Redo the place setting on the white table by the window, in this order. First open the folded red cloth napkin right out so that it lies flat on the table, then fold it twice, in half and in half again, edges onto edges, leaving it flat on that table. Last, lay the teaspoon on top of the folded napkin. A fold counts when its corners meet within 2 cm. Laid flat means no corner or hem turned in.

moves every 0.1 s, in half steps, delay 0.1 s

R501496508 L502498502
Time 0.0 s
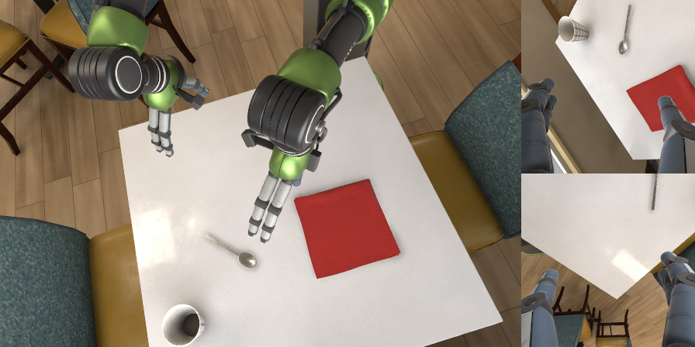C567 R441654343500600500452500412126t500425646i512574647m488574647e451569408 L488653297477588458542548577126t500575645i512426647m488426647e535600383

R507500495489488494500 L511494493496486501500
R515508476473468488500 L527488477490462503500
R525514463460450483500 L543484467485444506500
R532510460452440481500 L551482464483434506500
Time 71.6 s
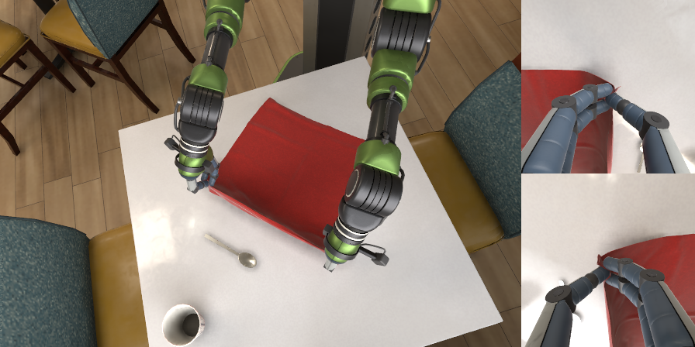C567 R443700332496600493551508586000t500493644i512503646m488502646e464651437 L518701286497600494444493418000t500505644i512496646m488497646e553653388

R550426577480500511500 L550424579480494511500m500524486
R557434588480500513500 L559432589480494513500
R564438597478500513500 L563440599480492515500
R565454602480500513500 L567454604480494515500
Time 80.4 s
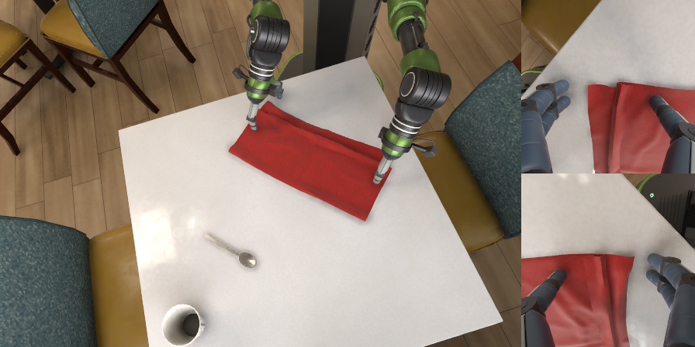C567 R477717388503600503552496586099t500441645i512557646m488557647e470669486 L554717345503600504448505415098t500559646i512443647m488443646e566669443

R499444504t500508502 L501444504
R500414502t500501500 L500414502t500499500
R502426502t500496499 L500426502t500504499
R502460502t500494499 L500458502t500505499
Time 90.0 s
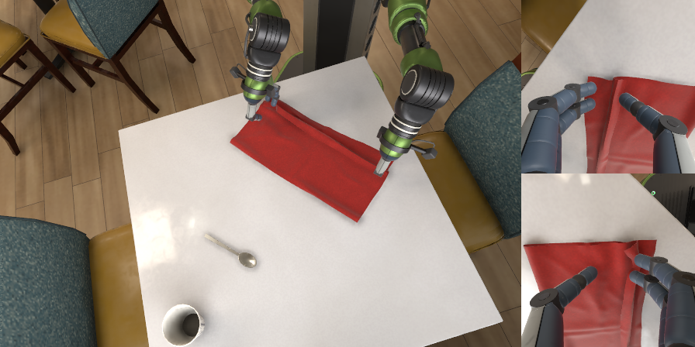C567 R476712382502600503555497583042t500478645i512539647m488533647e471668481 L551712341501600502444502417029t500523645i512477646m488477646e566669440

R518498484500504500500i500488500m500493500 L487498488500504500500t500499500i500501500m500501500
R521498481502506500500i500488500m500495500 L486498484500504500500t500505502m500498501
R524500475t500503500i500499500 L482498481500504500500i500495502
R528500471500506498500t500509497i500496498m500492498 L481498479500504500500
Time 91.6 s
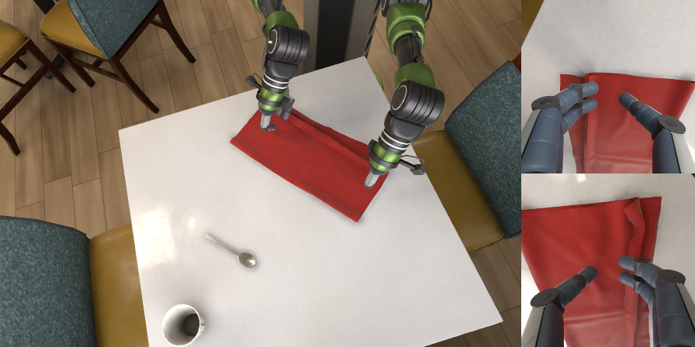C567 R485713377502600503560496580027t500477646i512522647m488521647e474667473 L545713333501600502440503420026t500522645i512479647m488479646e565668431

R502516533 L501516506
R502518516 L500516502
R501518506 L500516502
R500520502 L500518502
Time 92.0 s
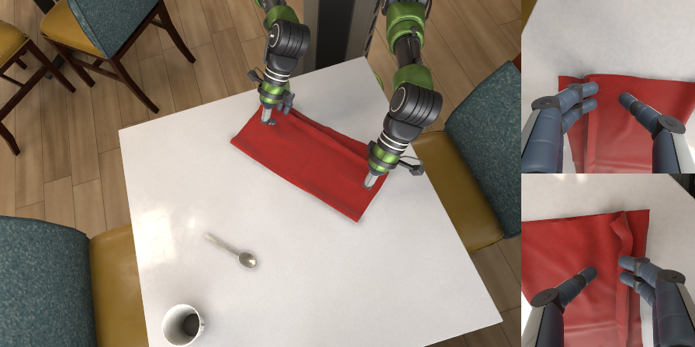C567 R485716381502600502560498580027t500477646i512522647m488522647e473668477 L545716334502600502440503420026t500522645i512479647m488479646e565669432

R499516504 L500514502
L500508502
hold
hold
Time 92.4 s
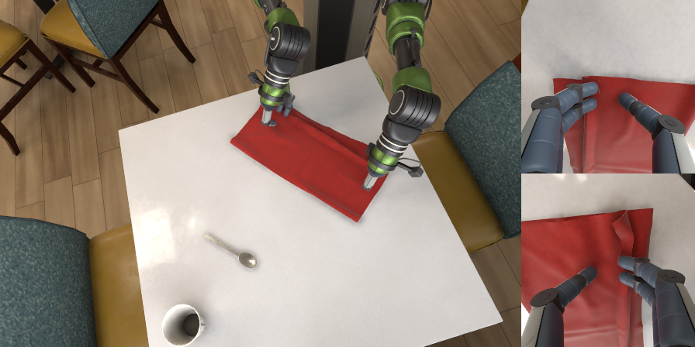C567 R485717381502600501560498580027t500477645i512521647m488521647e473668478 L545718334501600502440502420026t500522645i512479647m488479646e565668432

Lt500501500i500499500
R500504502
Li500483501m500483501
Li500477503m500477503
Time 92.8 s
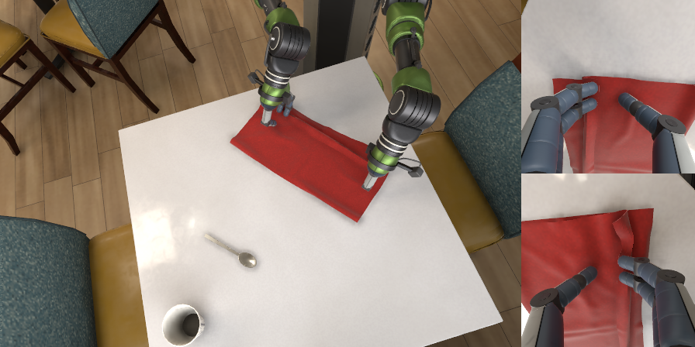C567 R485718381502600501560498580027t500478645i512521647m488521647e473668478 L545718334501600502440502420029t500522645i512476647m488476647e565669432

Ri500501500 Li500477502m500477502
Rm500501500 Li500477500m500477500
Li500477498m500477498
Li500481498m500481498
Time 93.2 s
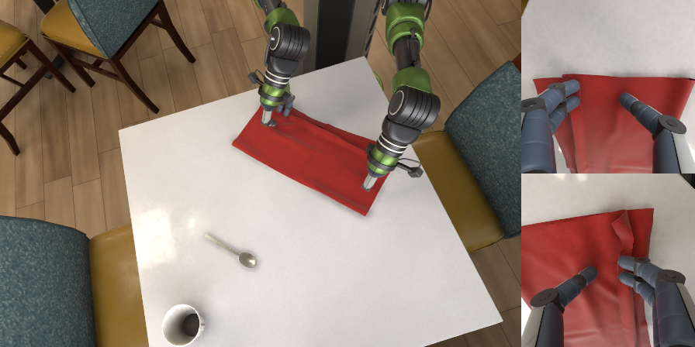C567 R485718381502600501560498580027t500478645i512521646m488522646e473668478 L545718334502600503440503420057t500522645i512449648m488448648e565669432

Li500487499
hold
hold
hold
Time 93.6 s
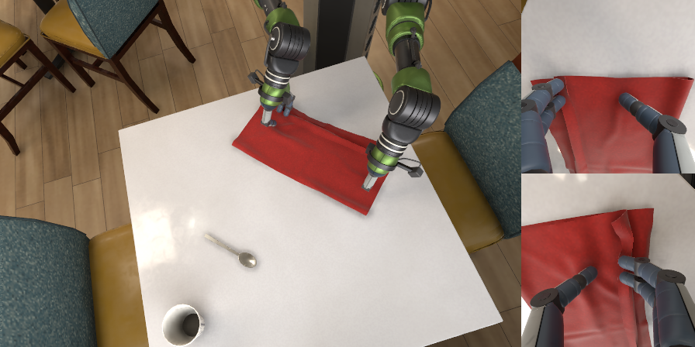C567 R485718381502600501560498580027t500478645i512521646m488522646e473668478 L545718334501600502440502420069t500522645i512436647m488436647e565669432

R500506502504500497500 L499504504502500498500
R500506502509500495500 L500506502504500497500
R500508502509500495500t500499501
L500508502504500497500t500501501
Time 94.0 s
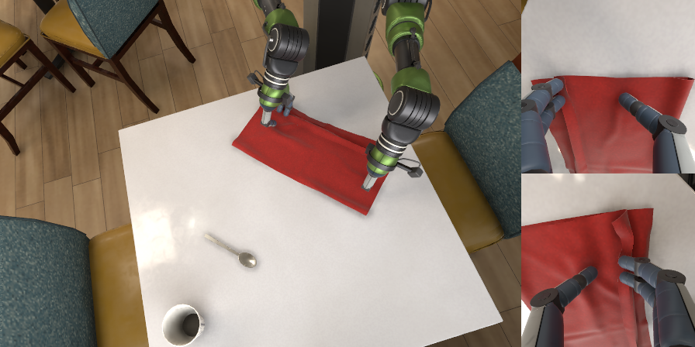C567 R485717381503600504560495580027t500478645i512522646m488522646e473667476 L545718334502600503440504420069t500522645i512436647m488436647e565668431

hold
Rt500498501
hold
Ri500511500m500511500
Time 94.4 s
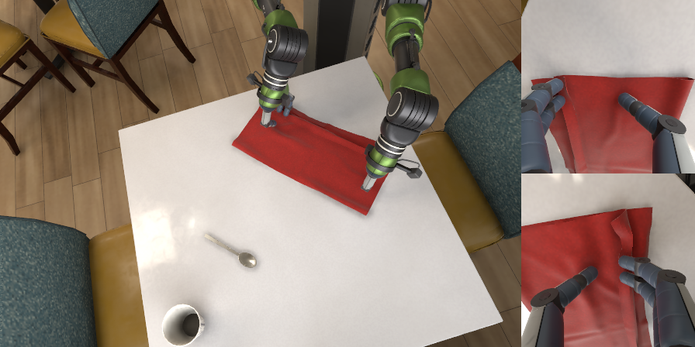C567 R485717381504600504560494580027t500478645i512522646m488522646e473667476 L545718333503600503440504420068t500521645i512436647m488436647e565668431

Ri500521502m500521502
Ri500521501m500521501
Ri500520499m500520499
Ri500514498m500514498
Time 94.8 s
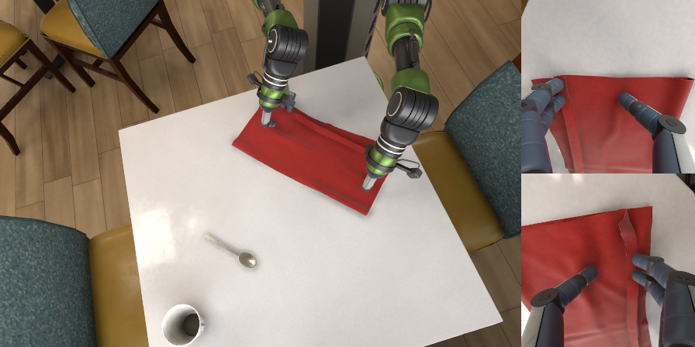C567 R485717381504600504560494580049t500478645i512544648m488544648e473667476 L545718333503600503440504420068t500521645i512436647m488436647e565668431

hold
Ri500504500m500504500
Rt500498501
hold
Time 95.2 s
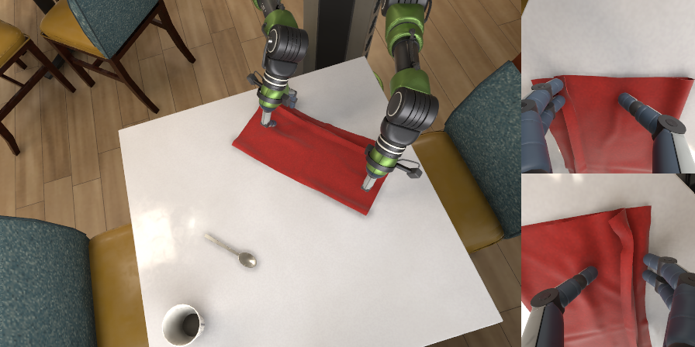C567 R485717381504600504560494580058t500478645i512553647m488553647e473667476 L545718333503600503440504420068t500521645i512436647m488436647e565668431

hold
Li500496501m500497501
Li500494500m500495500
Li500494500m500494500
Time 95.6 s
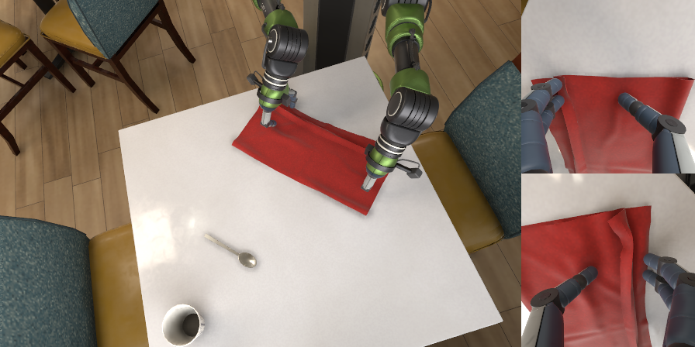C567 R485717381504600504560494580058t500478645i512553647m488553647e473667476 L545718333503600503440504420072t500521645i512432647m488433647e565668431

Li500492498m500493499
Li500493498m500493499
Lm500494499
hold
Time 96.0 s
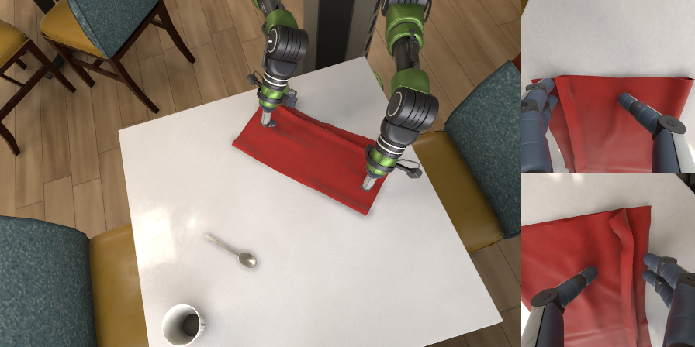C567 R485717381504600504560494580058t500478645i512553647m488553647e473667476 L545718333503600503440504420080t500521645i512424646m488425646e565668431

hold
hold
R499488504 L501486504
R499470504 L501468504
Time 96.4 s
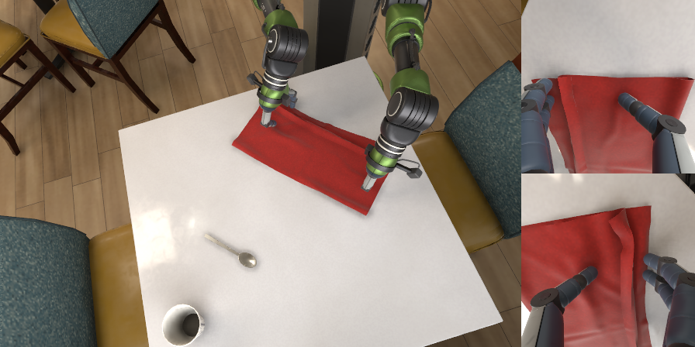C567 R485717381504600505560494580058t500477646i512553647m488553647e473667476 L545717334503600504440505420082t500522645i512423645m488423646e565668431

R500468502 L501466504
hold
R501492504
hold
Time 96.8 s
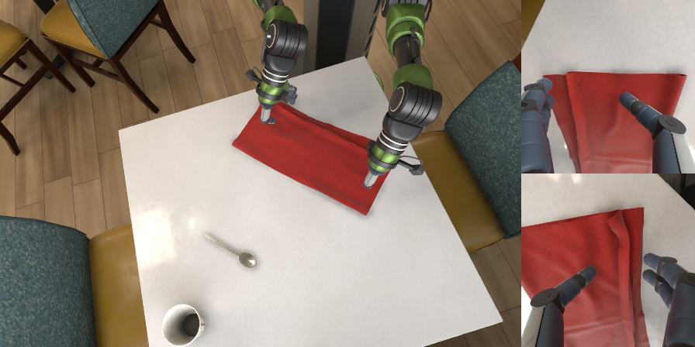C567 R485713381504600506560493580059t500476646i512553647m488553647e473667475 L545713334503600504440505420083t500523646i512423645m488423646e565669431

R500498502
Rt500484500i500489500m500489500 Lt500520501i500517503m500517502
R500498498t500473500i500497500m500497500 L497498510t500538500i500517501m500517501
R500500498498498502500t500468499i500508500m500508500 L492498517498498502500
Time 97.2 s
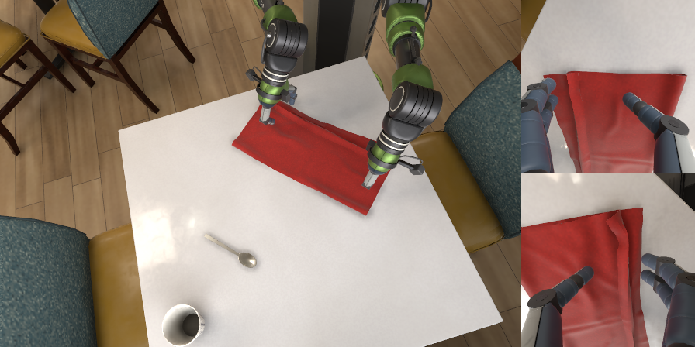C567 R485713381504600506560493580067t500463647i512547647m488547647e474667475 L545713334503600504440506420088t500541647i512436647m488436648e565668431

R501500496t500476499i500513500m500513500 L489498525
R501500496496496501500 L488500527498496502500
R501498496 L488498527498496502500
R499500496496498501500 L489500525
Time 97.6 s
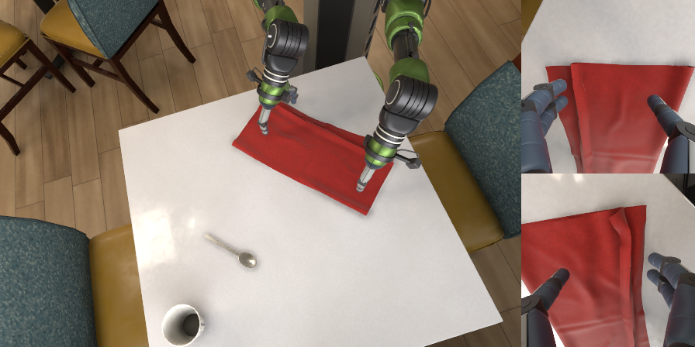C567 R485713380503600504558495581103t500439646i512559647m488559647e474667475 L543713338502600503442504419104t500561646i512440646m488440647e566669435

R499500496497498504500 L491500525498498502500
R501500496497498504500 L491498525498498502500
R501500494498496502500 L490498527498496502500
R501500494496496501500 L488498527498496502500
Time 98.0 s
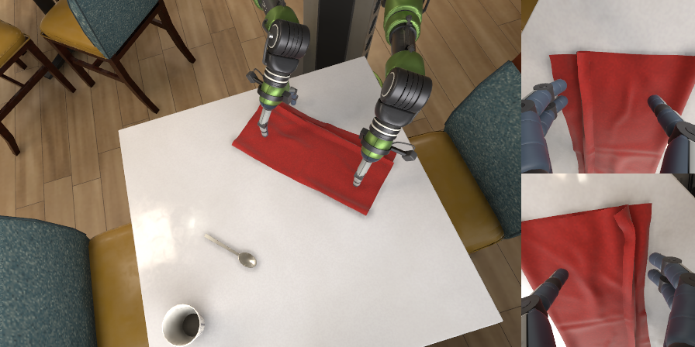C567 R485713379501600503557497582104t500439646i512559647m488559647e474667475 L541713342501600502443502418104t500561646i512440646m488440647e566669440

L488500527498496502500
R501500496496498501500 L489500525498496502500
R500500498498498502500 L492498517498498502500
hold
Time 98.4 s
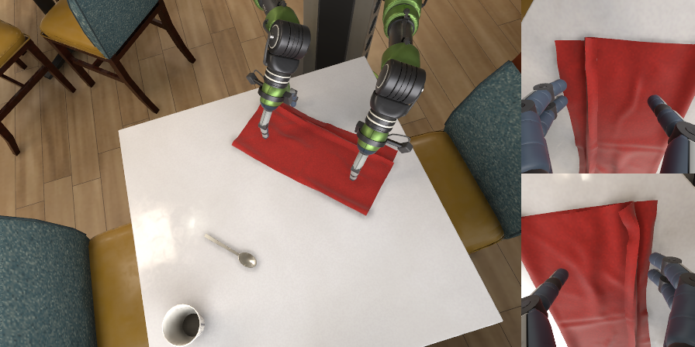C567 R485713377501600501556499583104t500439646i512559647m488559647e474667475 L539713346500600501445501417104t500561646i512440646m488440647e567669443

hold
hold
R500504502 L500506502
R500512502 L500512502
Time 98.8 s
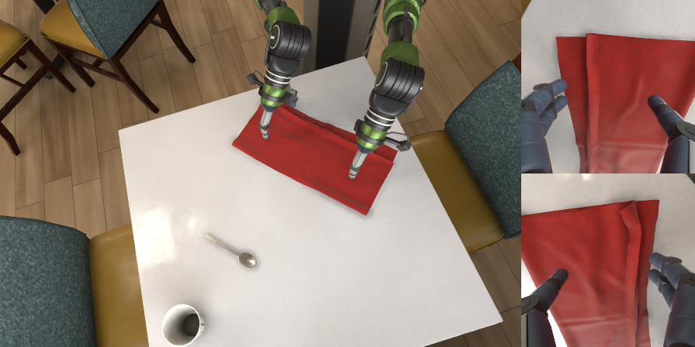C567 R485714377500600501556499583104t500439646i512559647m488559647e474667475 L539713346500600500445500417104t500561646i512440646m488440647e568669444

R500518502 L500518502
R500518502 L500518502
R500518502 L500518502
R500518502 L500516502
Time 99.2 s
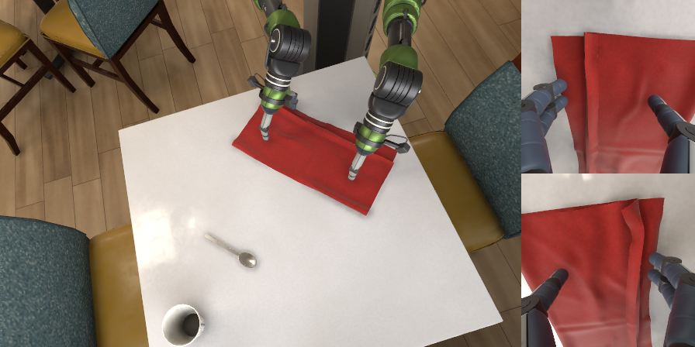C567 R485717377500600501556499583104t500439646i512559647m488559647e474667475 L539717346500600501445500417104t500561646i512440646m488440647e568669445

L502512502
hold
hold
L500502502
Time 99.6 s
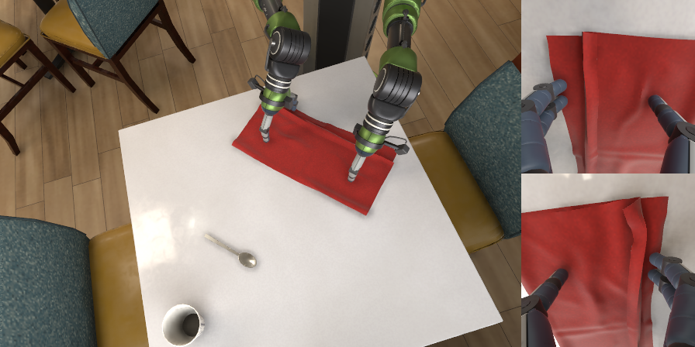C567 R485718377500600500556500583104t500439646i512560647m488560647e474667475 L539718346500600500445500417104t500561646i512440646m488440647e568668445

hold
Lm500501500
hold
hold
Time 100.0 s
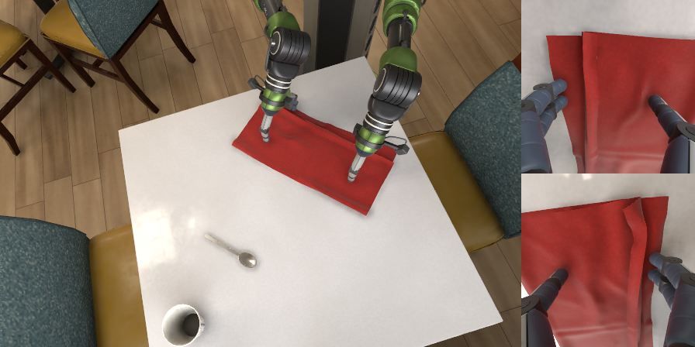C567 R485718377500600500556500583104t500439646i512560647m488560647e474667475 L539718346500600500445500417104t500561646i512440646m488440646e568669445

Li500499501
Rt500504500i500497500m500497500 Lt500496500i500505501m500505501
Rt500512500i500489500m500489500 Lt500489499i500513500m500513500
Ri500489500m500488500 Lt500488500i500512500
